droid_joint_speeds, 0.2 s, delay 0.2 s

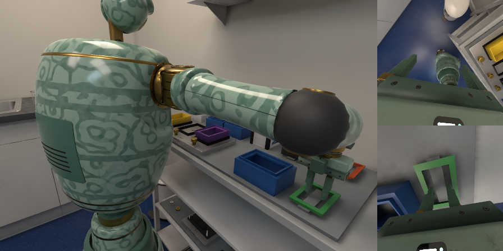R joints 99 118 -104 112 112 -93 43, 231 -584 43, 0 0 -100, -35 -94 0, 29. L joints 135 75 -109 123 148 -122 106, 380 345 219, 0 0 -100, 29 -96 0, 110. Torso joints 303. Base. Camera -361 -533 400, 80 50 -33, 53 -85 1

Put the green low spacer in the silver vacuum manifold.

[0.00, -0.01, -0.02, -0.01, -0.01, 0.02, 0.00, 0.58, 0.00, -0.01, 0.00, 0.00, 0.00, 0.00, 0.00, 0.00, 0.000, 0.000, 0.000, 0.00]
